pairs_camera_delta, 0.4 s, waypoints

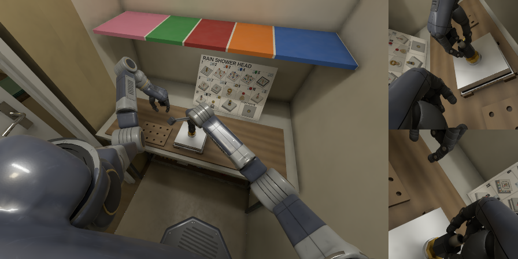R -14 -15 724, 0 58 81, -21 -80 57, 14, tips 7 27 125, 21 68 126, 7 45 70, -10 41 62, -22 40 56. L -161 -98 745, 0 61 79, -100 -7 5, 20, tips 15 -22 124, 15 -72 125, 6 -43 74, -10 -40 66, -21 -39 60. Camera 689, 0 -61 -80

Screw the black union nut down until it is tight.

R: position x=+1 y=+0 z=-1 rotation rx=+0.0 ry=+0.1 rz=+0.0 grip=+3 thumb thumb_x=+10 thumb_y=-3 thumb_z=+0 index index_x=-6 index_y=+4 index_z=+0 middle middle_x=+0 middle_y=+0 middle_z=-1 ring ring_x=+0 ring_y=+0 ring_z=+0 little little_x=+0 little_y=+0 little_z=-1 | L: position x=+1 y=+0 z=+0 grip=+1 thumb thumb_x=+0 thumb_y=+1 thumb_z=+0 index index_x=+0 index_y=+0 index_z=+0 middle middle_x=+0 middle_y=+0 middle_z=+0 ring ring_x=+0 ring_y=+0 ring_z=+1 little little_x=+0 little_y=+0 little_z=+0
